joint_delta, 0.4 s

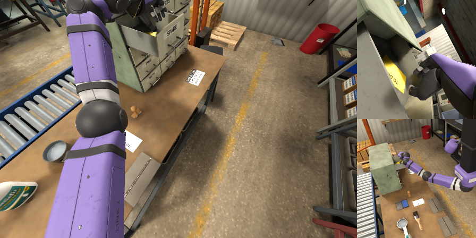R joints -41 81 45 55 -53 -55, 708 398 383, 49 -17 -85, 82 43 39, 32, tips 15 24 122, 21 71 123, 4 71 123, -12 78 119, -28 81 107. Torso joints 213. Base. Camera 256 33 619, 42 24 -87, 50 -86 0

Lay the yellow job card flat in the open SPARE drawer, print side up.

R483529566594500358501t500500500i500500500m500500500r500494500l500493501 B500500500
